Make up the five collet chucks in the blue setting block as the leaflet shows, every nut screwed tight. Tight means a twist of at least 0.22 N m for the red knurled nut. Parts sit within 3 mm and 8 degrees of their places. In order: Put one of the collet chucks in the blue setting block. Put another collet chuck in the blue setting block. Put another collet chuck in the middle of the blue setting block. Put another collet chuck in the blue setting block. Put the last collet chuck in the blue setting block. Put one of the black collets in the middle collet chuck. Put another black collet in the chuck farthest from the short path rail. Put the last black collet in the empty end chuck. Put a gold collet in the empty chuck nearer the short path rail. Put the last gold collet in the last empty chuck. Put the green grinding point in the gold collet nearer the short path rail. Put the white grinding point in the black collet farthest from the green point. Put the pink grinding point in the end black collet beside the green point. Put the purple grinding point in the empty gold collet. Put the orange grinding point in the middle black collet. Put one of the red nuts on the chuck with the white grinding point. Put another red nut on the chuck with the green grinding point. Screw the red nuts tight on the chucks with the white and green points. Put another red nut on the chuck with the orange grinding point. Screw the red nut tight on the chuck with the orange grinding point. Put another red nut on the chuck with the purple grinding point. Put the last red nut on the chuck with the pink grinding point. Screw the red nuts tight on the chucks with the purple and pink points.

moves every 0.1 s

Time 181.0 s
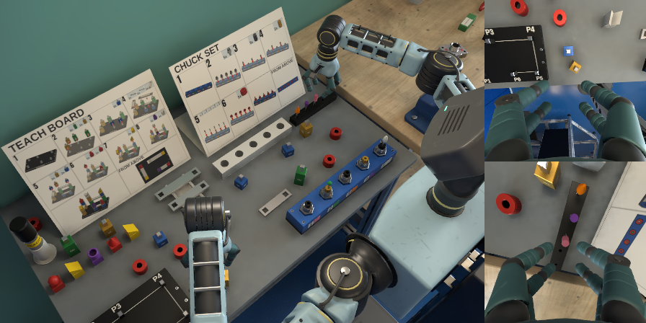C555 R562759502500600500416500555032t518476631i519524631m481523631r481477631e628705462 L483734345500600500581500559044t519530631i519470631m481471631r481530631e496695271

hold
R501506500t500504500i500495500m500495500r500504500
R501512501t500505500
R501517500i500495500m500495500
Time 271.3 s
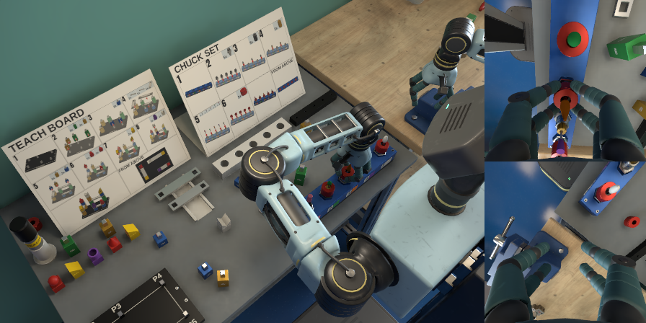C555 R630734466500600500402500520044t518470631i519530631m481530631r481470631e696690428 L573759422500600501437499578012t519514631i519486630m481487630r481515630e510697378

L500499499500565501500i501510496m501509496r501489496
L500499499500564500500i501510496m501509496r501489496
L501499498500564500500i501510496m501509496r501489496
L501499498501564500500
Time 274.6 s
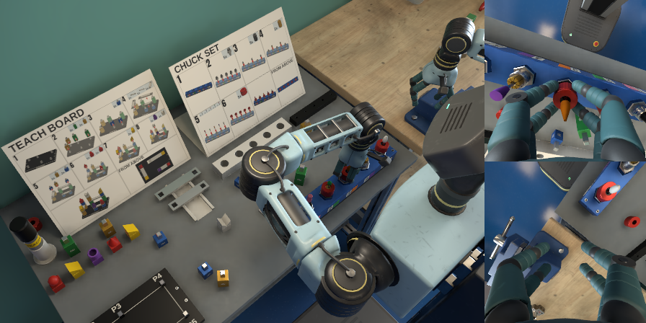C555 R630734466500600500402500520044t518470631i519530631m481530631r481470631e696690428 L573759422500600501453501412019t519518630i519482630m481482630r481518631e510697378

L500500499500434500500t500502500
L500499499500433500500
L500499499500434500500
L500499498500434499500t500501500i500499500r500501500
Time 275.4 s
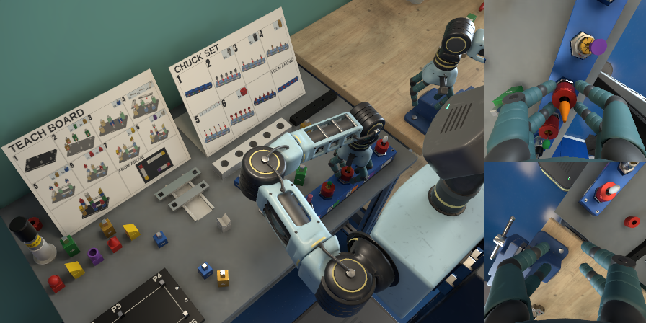C555 R630734466500600500402500520044t518470631i519530631m481530631r481470631e696690428 L573759422500600500592500461025t519521630i519479631m481480630r481521631e510697378

L500499499500434500500t499501501m500499501
L500499498500433500500
L499499498500433500500
L499500498500433500500
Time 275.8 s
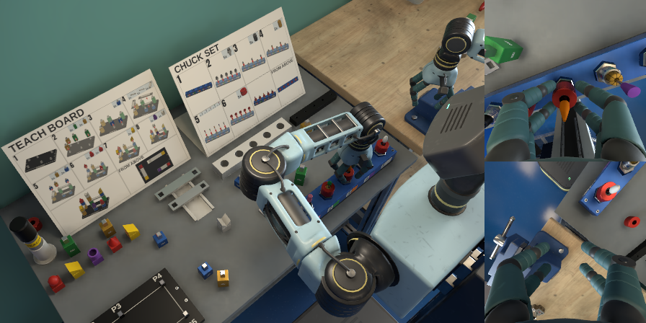C555 R630734466500600500402500520044t518470631i519530631m481530631r481470631e696690428 L573759422500600500591500541026t518522631i519479631m481479631r481521631e510697378

L500500499500433500500i500499501
L500500499500433500500
L500499499500434500500
L500499498500434500500
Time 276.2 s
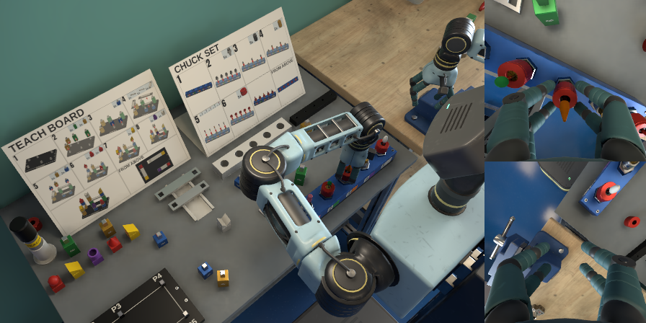C555 R630734466500600500402500520044t518470631i519530631m481530631r481470631e696690428 L573759422500600501532500595027t518522631i519478631m481479631r481521631e510697378

L500499498500434500500
L500500498500433500500
L500500499500433499500
L500500499500433499500
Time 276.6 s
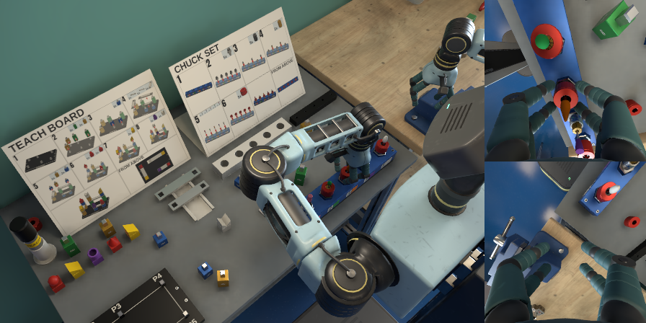C555 R630734466500600500402500520044t518470631i519530631m481530631r481470631e696690428 L573759422500600501452499588027t518522631i519478631m481479631r481521631e510697378

L500499499500433499500
L500499498500433500500
L500499498500434500500
L500500498500434500500
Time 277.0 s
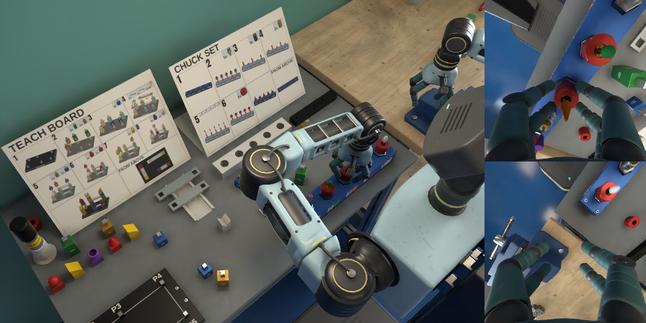C555 R630734466500600500402500520044t518470631i519530631m481530631r481470631e696690428 L573759422500600501403499524027t518522631i519478631m481479631r481521631e510696378

L500500499500437499500
L500500499500456499500
L499499499500478499500
hold
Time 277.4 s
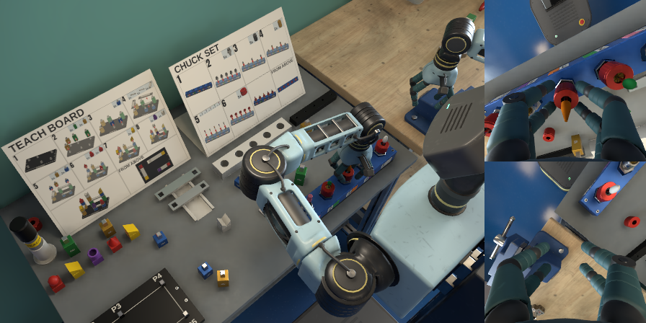C555 R630734466500600500402500520044t518470631i519530631m481530631r481470631e696690428 L573759422500600501403500476027t518522631i519478631m481479631r481521631e510696378

L500499498500499500500
hold
hold
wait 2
L499500498
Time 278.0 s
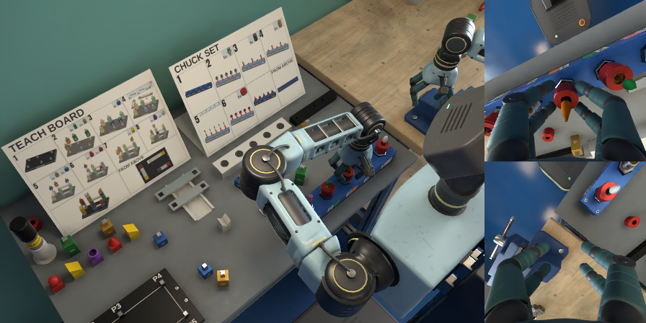C555 R630734466500600500402500520044t518470631i519530631m481530631r481470631e696690428 L573759422500600501403500475027t518522631i519478631m481479631r481521631e510696378

hold
hold
hold
L500499499500501500500t500495500i500506500m500506500r500496501
L500499499500503500500
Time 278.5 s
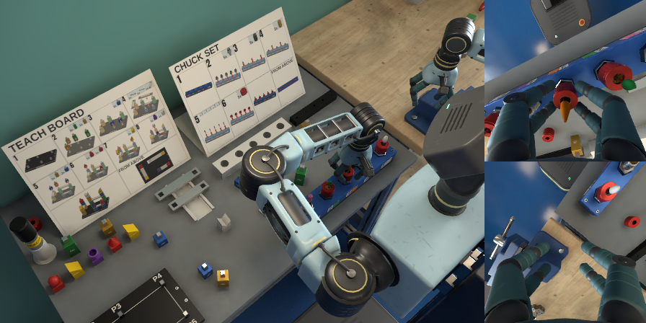C555 R630734466500600500402500520044t518470631i519530631m481530631r481470631e696690428 L573759421500600501403500476023t518519631i519480632m481481631r481520631e510696378

L500499498500505500500t500495500
L500500498500506500500t500497499i500505499m500505499r500496499
L500500498500509500500t500492497i500512495m500513495r500487495
L500500498500516500500t500490496i500516493m500517493r500483493
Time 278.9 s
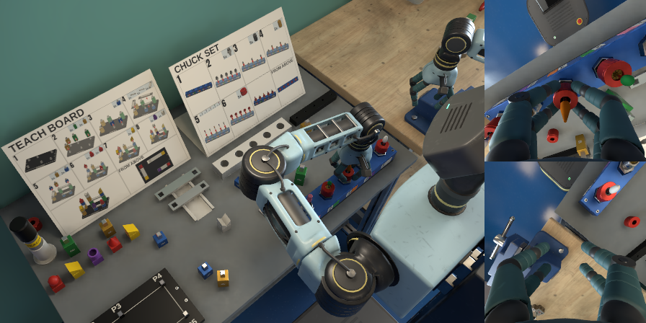C555 R630734466500600500402500520044t518470631i519530631m481530631r481470631e696690428 L573759421500600500401500485012t518515630i519486630m481485631r481516631e510696378

L500499498500532500500t500493497i500511495m500513494r500487495
L500499498500549500500t500495498i500508497m500511496r500490496
L500499498501560500500m500510496
L500499498501564500500t500494497i500510496m500512495r500488495
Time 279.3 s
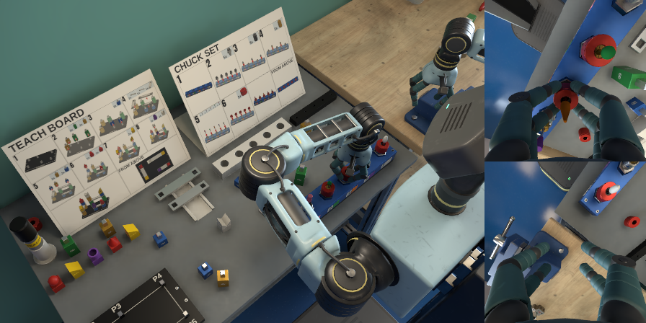C555 R630734466500600500402500520044t518470631i519530631m481530631r481470631e696690428 L573759421500600501410500543011t519515630i519487630m481486630r481516630e510697378

L500499498501565501500t500492497i500512495m500514494r500485494
L500499498500565501500t500491496i500514494m500516493r500484493
L500499499500565501500t499489496i500517492m500518491r500481492
L500499499500565500500
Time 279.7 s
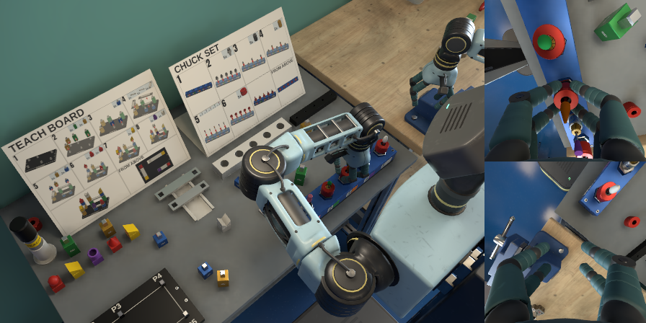C555 R630734466500600500402500520044t518470631i519530631m481530631r481470631e696690428 L573759421500600500468500595010t519514629i519488630m481487630r481515630e510697378

L500499498500566500500
L500499498501566500500
L500499498501566500500
L501499498501565500500t499491496i500515493m500516492r500483492
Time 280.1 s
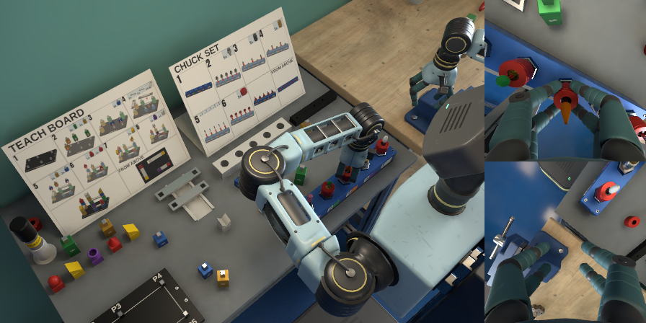C555 R630734466500600500402500520044t518470631i519530631m481530631r481470631e696690428 L573759422500600500547500588010t519514630i519488630m481487630r481515630e510697378

L501499498500565500500
L501499498500565500500t499491497m500515493r500484493
L501499498500565500500
L501499498501565500500t499490496i501516492m501517492r501482492
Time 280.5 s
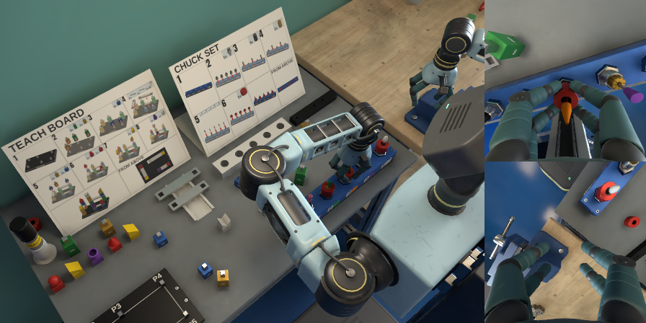C555 R630734466500600500402500520044t518470631i519530631m481530631r481470631e696690428 L573759422500600500596500528010t519514630i519488630m481487630r481515630e510697378

L501499498501565500500
L501499497500565500500t499491496i501515493m501516493r501483493
L500499497500566500500i501514494m501515493r501484493
L500499498500566500500t499492497i501514494m501515493r501484493
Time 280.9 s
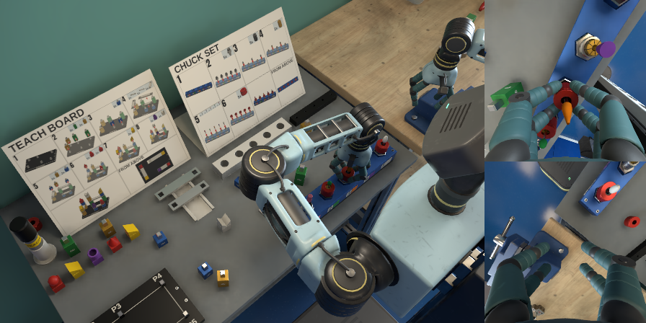C555 R630734466500600500402500520044t518470631i519530631m481530631r481470631e696690428 L573759422500600501586501450010t519514630i519488630m481487630r481515630e510697378

L500499498500565500500i501514494m501515493r501484493
L500499498500565500500t499491497i501515494m501516493r501484493
L500499498500565500500
L500499498500565500500
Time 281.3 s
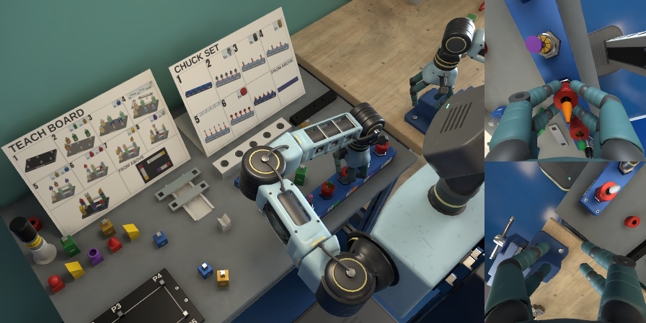C555 R630734466500600500402500520044t518470631i519530631m481530631r481470631e696690428 L573759422500600501523501403010t519514630i519487630m481487630r481515630e510697378

L500499498500565500500t499492497i501514494m501515494r501485494
L500499498500565500500t499493497i501512494m501513494r501486494
L500499498500565501500t499494497i501511495m501512495r501488495
L500499498500562501500t499494498i501510496m501511496r501489496
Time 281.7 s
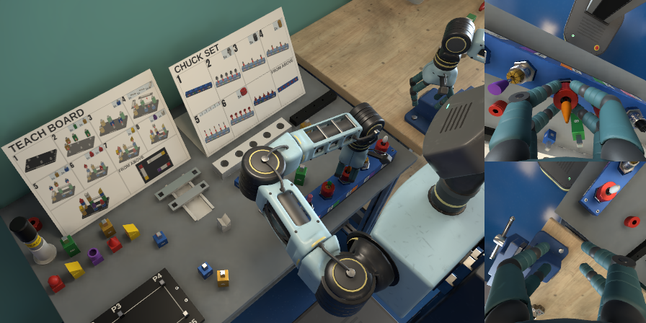C555 R630734466500600500402500520044t518470631i519530631m481530631r481470631e696690428 L573760422500600501446501416011t519514630i519487630m481486630r481515630e510697378

L500499498500543500500i501510496m501512496r501489496
L500499498500522500500t499492497i501513494m501515494r501486494
Li501513494m501515493r501486494
Lt499496498i501507497m501509496r501492497
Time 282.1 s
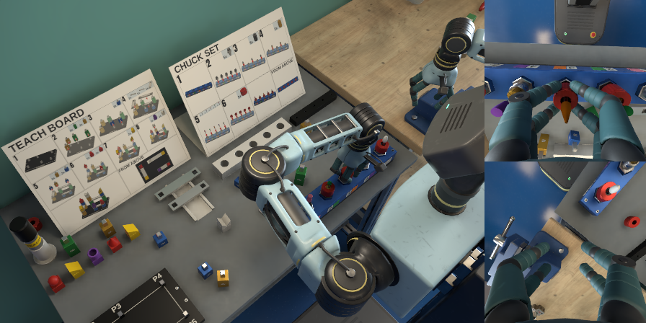C555 R630734466500600500402500520044t518470631i519530631m481530631r481470631e696690428 L573760422500600501425500434011t519514630i519487630m481486630r481515630e510697378

Lt499497499i501507498m501508497r501492498
Li501506498m501507498r501494498
L500499498500498500500t500499499i500502499m500503499r500498499
L499499498500493500500t500501500i500499500m500499500r500501500
L499499498500475500500t500503500i500497500m500497500r500503500
L499499498500454500500t500504500i500496500m500496500r500504500
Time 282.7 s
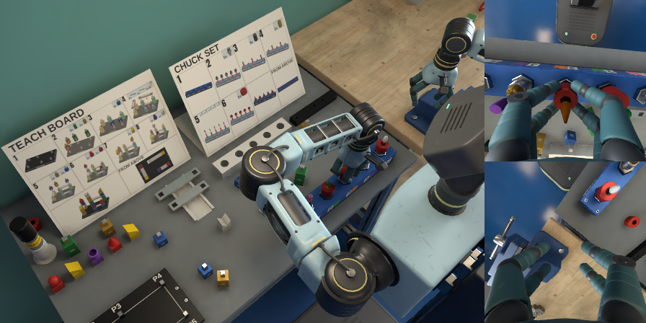C555 R630734466500600500402500520044t518470631i519530631m481530631r481470631e696690428 L573759422500600501432500426014t519516630i519485630m481483631r481517631e510697378

L500499498500439500500t500503500
L500499498500434499500
L500500498500433499500r500500499
L500500498500433499500m500501499r500499500
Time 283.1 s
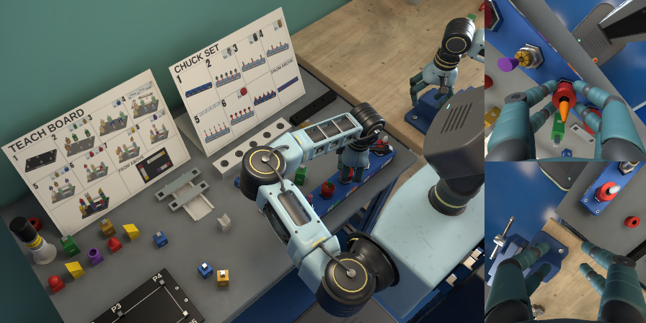C555 R630734466500600500402500520044t518470631i519530631m481530631r481470631e696690428 L573759421500600501503501400021t519519630i519482630m481480631r481520630e510697378

L500500499500433500500
L500499499500434500500
L499499498500434500500
L499499498500433500500
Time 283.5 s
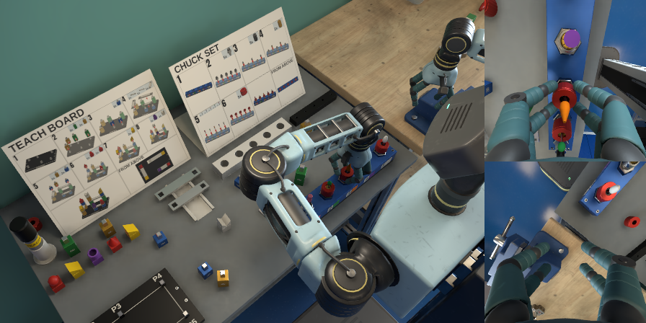C555 R630734466500600500402500520044t518470631i519530631m481530631r481470631e696690428 L573759422500600500575500434021t519519630i519482630m481481630r481519630e510697378

L500499498500433500500i500501499
L500500498500433500500
L500500498500433500500
L500500498500433500500
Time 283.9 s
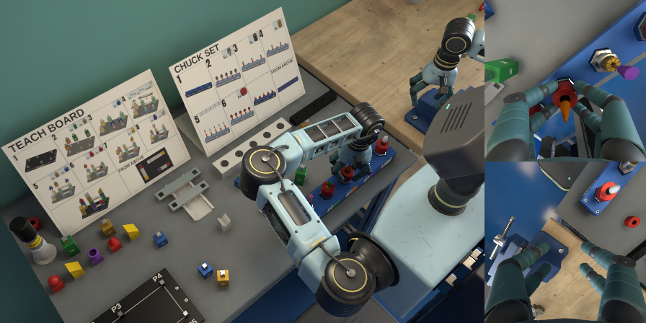C555 R630734466500600500402500520044t518470631i519530631m481530631r481470631e696690428 L573759421500600500599500511021t519519630i519482630m481481630r481519630e510697378

L500499498501433500500
L500499499501433500500
L500499499500434500500
L500500499500434499500
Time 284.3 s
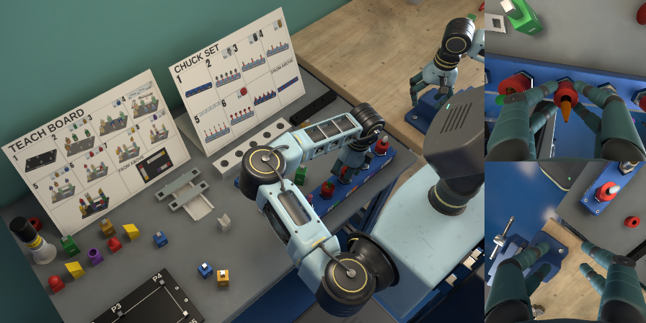C555 R630734466500600500402500520044t518470631i519530631m481530631r481470631e696690428 L573759421500600501559500581021t519519630i519482629m481481630r481519630e510696378

L500500498500433499500
L500500498500433500500
L500499498500433500500i500500501
L500499499500433500500
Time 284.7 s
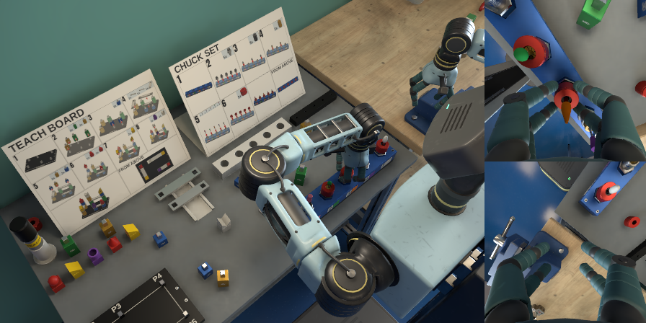C555 R630734466500600500402500520044t518470631i519530631m481530631r481470631e696690428 L573759421500600501481499598021t519519630i519482629m481481630r481519630e510696378

L500499499500433499500
L500500499500433499500
L500500498500433499500
L500500498499433500500
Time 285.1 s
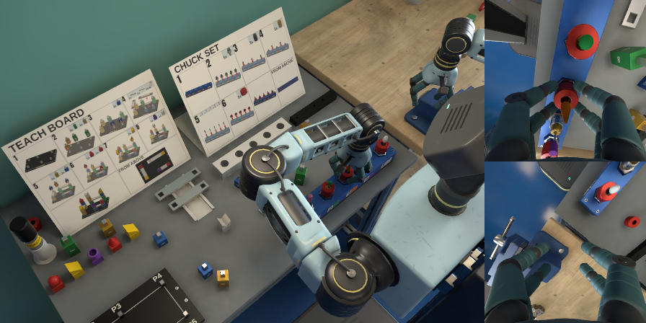C555 R630734466500600500402500520044t518470631i519530631m481530631r481470631e696690428 L573759421500600501414500552021t519519630i519482630m481481630r481519631e510696378

L500499498499434500500
L500499499500437500500e500503500
L500499499500456500500
hold
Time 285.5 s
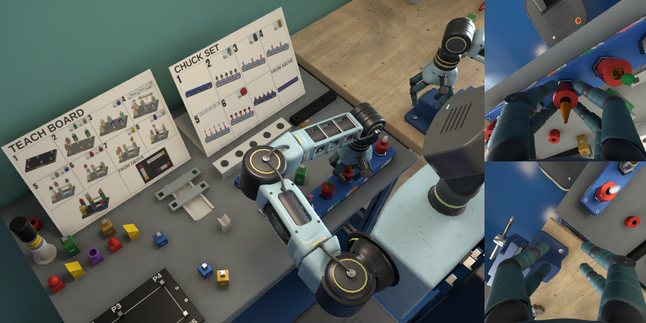C555 R630734466500600500402500520044t518470631i519530631m481530631r481470631e696690428 L573759422500600500402500480021t519519630i519482630m481481630r481519631e510697378

hold
hold
hold
L500500498501501500500t500497501i500502501m500502501r500496501
L500500498501503500500
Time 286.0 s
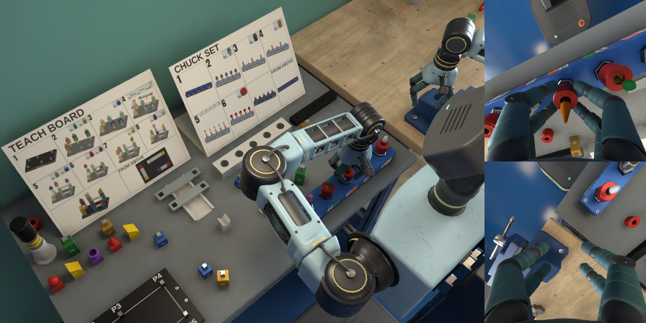C555 R630734466500600500402500520044t518470631i519530631m481530631r481470631e696690428 L573759422500600500403500475020t519518630i519482630m481482630r481519631e510697378

L499499498500504500500t500497501m500503501r500501500
L500499498500506500500t500499499i500504498m500503499r500495498
L500500499500510500500t500494497i500512495m500512495r500486494
L500500498500516500500t500496498i500509496m500509496r500489496
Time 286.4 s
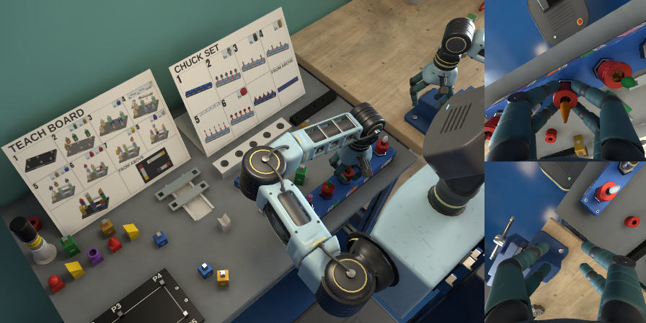C555 R630734466500600500402500520044t518470631i519530631m481530631r481470631e696690428 L573759421500600501402500482013t519515630i519486630m481483630r481517631e510697378

L499499498500532500500t500494498i500511496m500512496r500486495
L500499498500549500500t500490496i500517492m500517492r500480491
L500499498500560500500t500489495i500520490m500520491r500477490
L500499498500564500500t499488494i500522489m500522489r500476488
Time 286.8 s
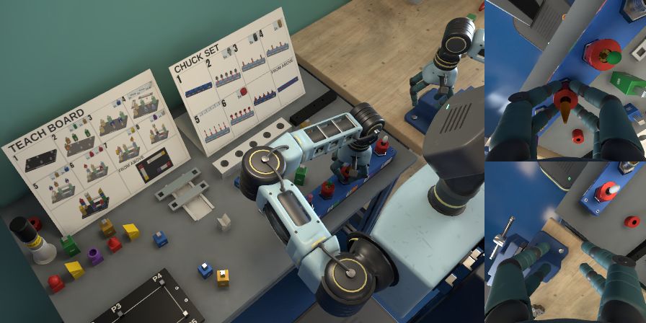C555 R630734466500600500402500520044t518470631i519530631m481530631r481470631e696690428 L573760421500600500406500533009t519513629i519488629m481486629r481515630e510697378

L500499498500565500500t499487494i500523488m500522489r500475487
L500499498501566500500m500523488r500474486
L500499498501566500500
L500499498501565500500m500522489r500475487
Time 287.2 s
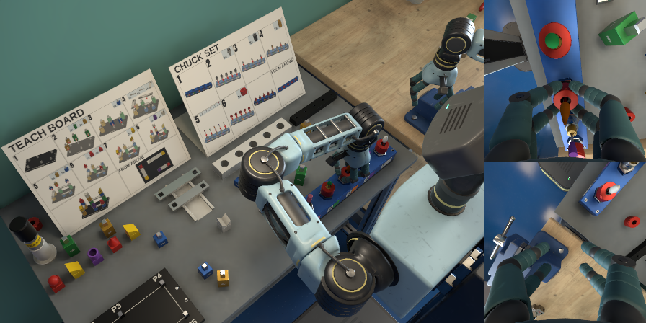C555 R630734466500600500402500520044t518470631i519530631m481530631r481470631e696690428 L573760421500600501459500591008t519512629i519488629m481487629r481515630e510697378

L500499498500565501500t499488495
L500499498500565501500
L501499498500565500500
L501499498500565500500t499489495i500521489m500521490
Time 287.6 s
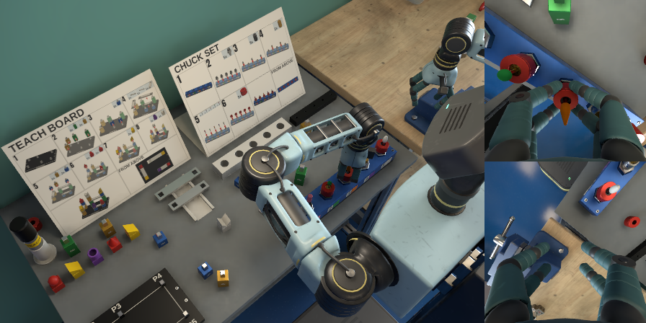C555 R630734466500600500402500520044t518470631i519530631m481530631r481470631e696690428 L573760422500600500537500593008t519512629i519488629m481487629r481515630e510697378

L501499498501565500500
L501499498501566500500
L501499498500566500500
L500499498500565500500
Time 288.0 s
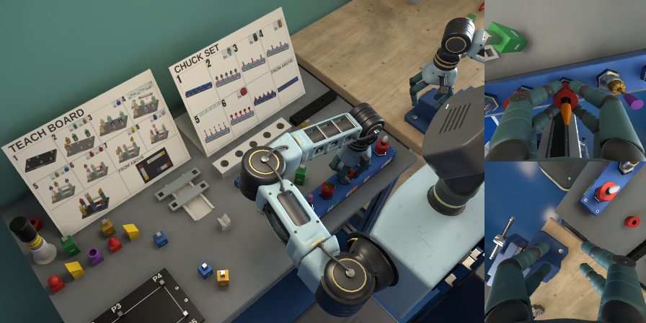C555 R630734466500600500402500520044t518470631i519530631m481530631r481470631e696690428 L573760422500600501593500537008t519512629i519488629m481486629r481515630e510697378

L500499497500565500500
L500499497500565500500
L500499497500565500500m500520490r500476488
L500499497500565500500
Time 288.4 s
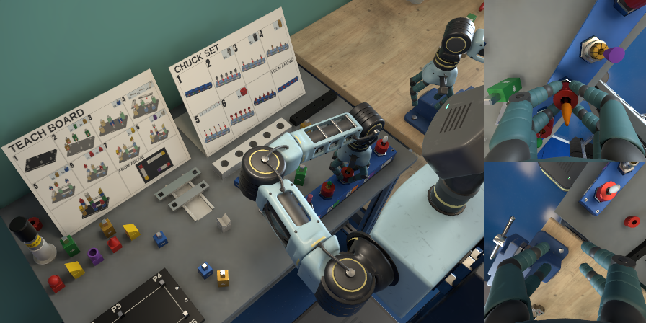C555 R630734466500600500402500520044t518470631i519530631m481530631r481470631e696690428 L573760422500600501591500459008t519512629i519488629m481486629r481515630e510697378

L500499497500566500500
L500499498500566500500
L500499498500565500500
L500499498500565500500
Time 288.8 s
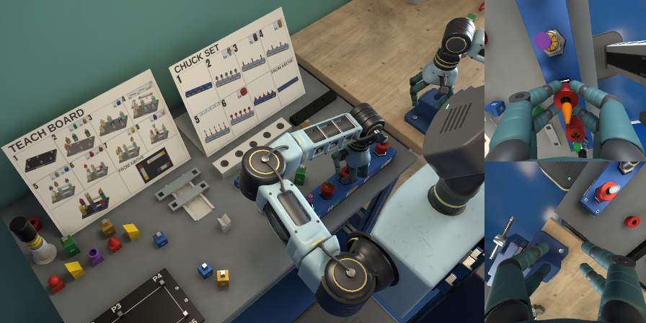C555 R630734466500600500402500520044t518470631i519530631m481530631r481470631e696690428 L573760422500600501534501406008t519512629i519488629m481486629r481515630e510697378

L500499498500565500500
L500499498500565500500
L500499498500565501500
L500499498500562501500
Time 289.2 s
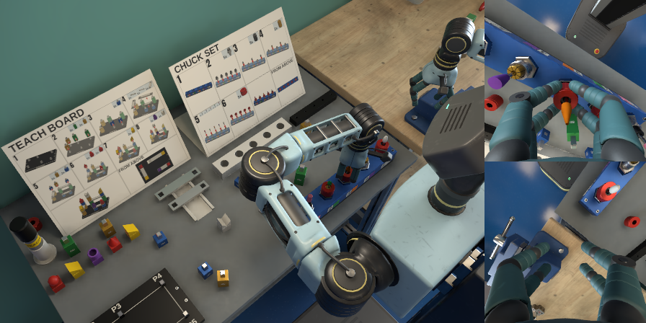C555 R630734466500600500402500520044t518470631i519530631m481530631r481470631e696690428 L573760422500600501456501410008t519512629i519488629m481486629r481515630e510697378

L500499498500543500500
L500499498500522500500
hold
Lt499495498i501513494m501513494r501483492
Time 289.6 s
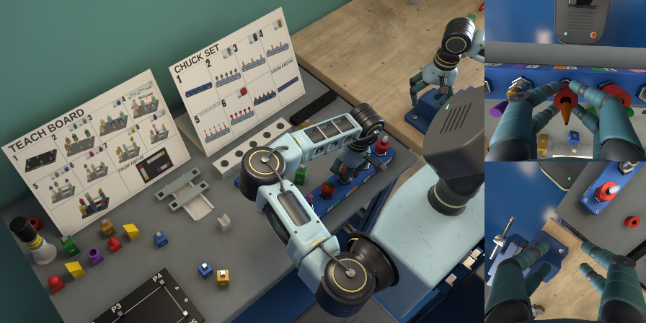C555 R630734466500600500402500520044t518470631i519530631m481530631r481470631e696690428 L573760422500600501425501434008t519512629i519488629m481486629r481515630e510697378

Lm501513495
Li500511495m500511495r500486494
L500499498500498500500t500498499i500504498m500504498r500495498
L499499498500493500500t500501500i500499500m500499500r500501500
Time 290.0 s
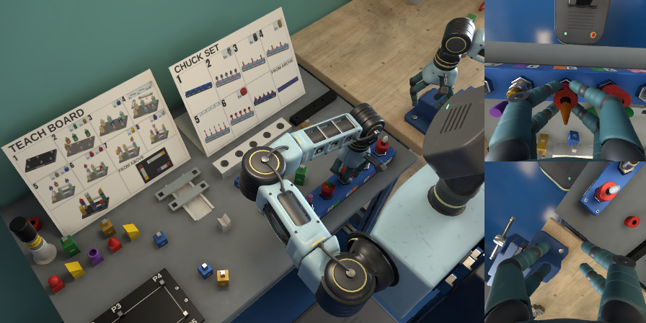C555 R630734466500600500402500520044t518470631i519530631m481530631r481470631e696690428 L573760422500600501426501433010t519513629i519487630m481485630r481515630e510697378

L499499498500475500500t500503500i500497500m500498500r500503500
L500499498500455500500t500503500m500498500r500503500
L500499498500441500500
L499499498500437499500
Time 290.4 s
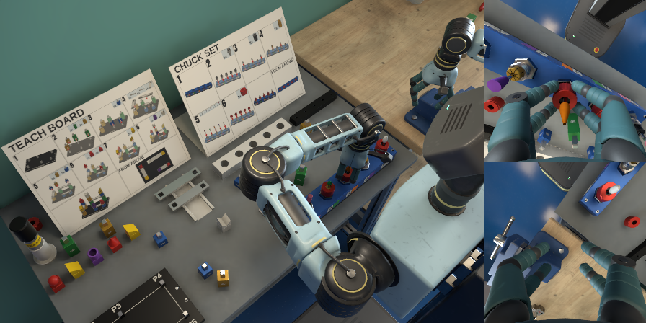C555 R630734466500600500402500520044t518470631i519530631m481530631r481470631e696690428 L573760421500600501471500404016t519516629i519484630m481481630r481519630e510697378

L499500499500436499500
L499500499500435499500
L500500498500435500500
L500499498500435500500
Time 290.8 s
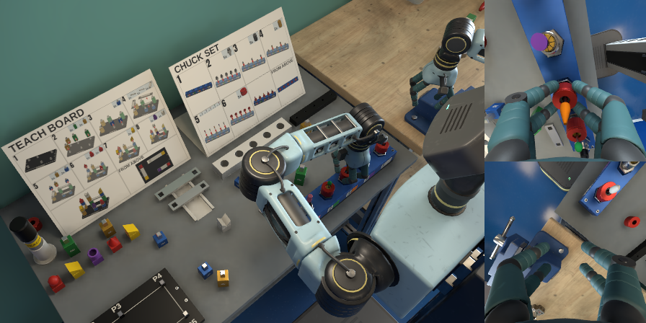C555 R630734466500600500402500520044t518470631i519530631m481530631r481470631e696690428 L573760422500600500549500413017t519517629i519484630m481482630r481519630e510697378

L500499498500435500500
L500499498500435500500
L500499498500435500500
L500500498500435500500
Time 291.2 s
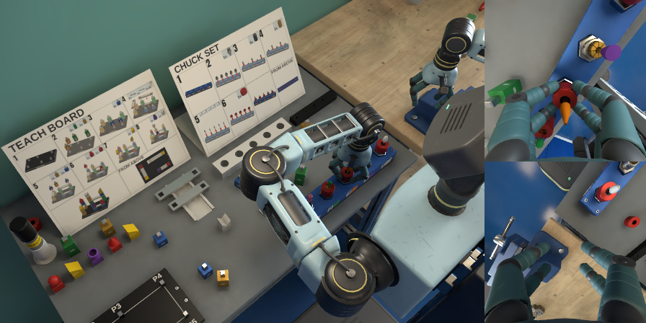C555 R630734466500600500402500520044t518470631i519530631m481530631r481470631e696690428 L573760422500600500597500475017t519517629i519484630m481482630r481519630e510697378

L500500498500435500500
L500500498500436500500
L500499498501436500500
L500499498501435500500
